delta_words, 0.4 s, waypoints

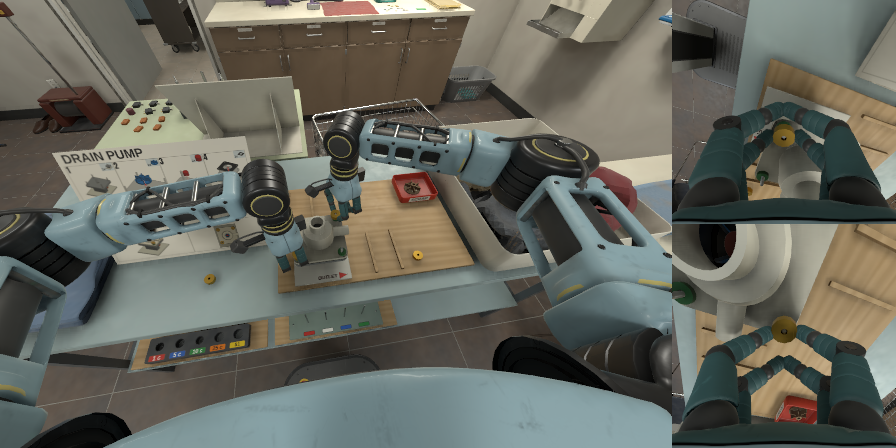R 18 464 373, 0 100 1, -47 -1 88, 19, tips 18 -17 130, 19 18 130, -19 5 126, -19 -5 126. L -105 464 237, 0 100 0, -47 0 88, 0, tips 19 4 127, 19 -6 127, -19 -18 131, -19 18 131. Base. Head -9 54. Camera 581, 0 82 58, 100 0 0

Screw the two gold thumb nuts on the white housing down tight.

R right 1 up 1 near 9 tipnear 1 cw 25 tipleft 1 close 15t501525487i500463478m500478485r500522485 L left 2 up 1 away 8 cw 26t500483490i500525482m500539476r500460475 B500500500
